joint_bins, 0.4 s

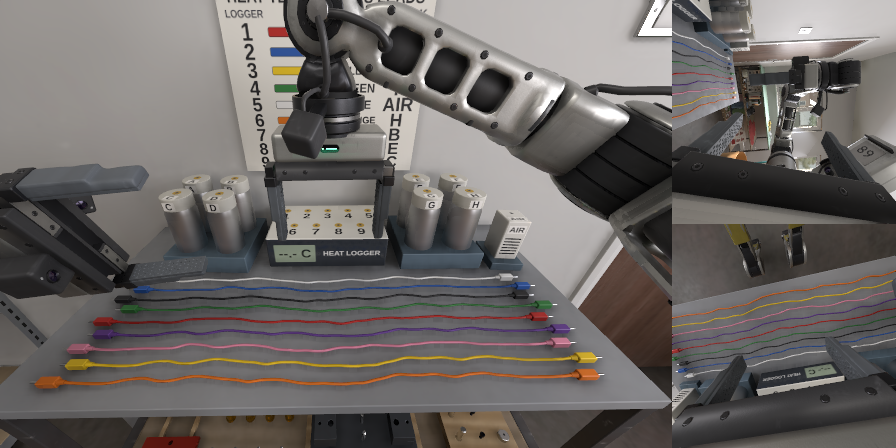R joints 103 13 -72 88 -77 111 -100, 403 -9 1023, 0 0 -100, 0 100 0, 110. L joints 53 87 -51 127 2 46 -16, 335 145 1067, 8 -99 6, -28 3 96, 110. Torso joints 301. Base. Head -3 31. Camera 130 -4 1197, 85 -4 -52, -4 -100 0

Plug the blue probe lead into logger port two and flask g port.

128 128 128 128 128 128 128 255 192 100 74 136 43 194 126 255 128 128 128 128 128 128
